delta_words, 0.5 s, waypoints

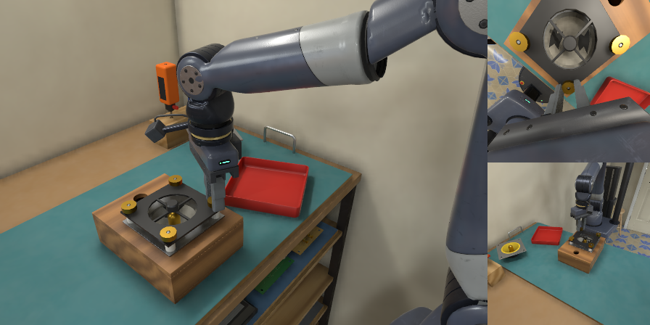R -49 385 498, 1 100 0, -40 0 92, 23. Camera 511, 0 53 85, 100 0 0

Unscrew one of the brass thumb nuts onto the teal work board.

R near 1 ccw 59 close 23
